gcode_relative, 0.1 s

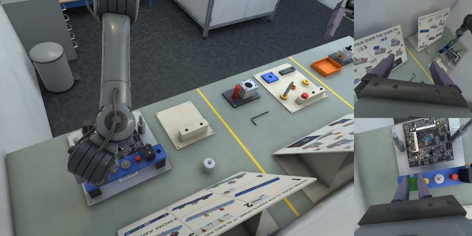R 292 -552 970, -41 8 -91, 17 99 0, 25. L 495 107 1239, 32 -68 -66, -84 -53 15, 94. Base. Camera 618 -595 1563, -45 43 -79, 62 78 7

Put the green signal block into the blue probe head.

T1 G91 G1 X-0.4 Y-0.5 Z-1.6 A0.0 B0.0 C0.0 S0.2
